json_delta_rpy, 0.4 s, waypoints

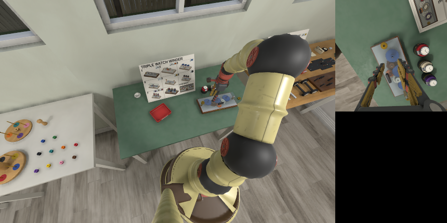R 540 -202 125, 0 -1 -100, 98 -20 0, 42. Base. Camera 42 183 887, 47 -4 -88, -9 -100 0

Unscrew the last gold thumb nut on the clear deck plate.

{"arm": {"position": {"x": -7.6, "y": 46.9, "z": 0.3}, "rotation": {"roll": 0.1, "pitch": 0.1, "yaw": -27.6}}}
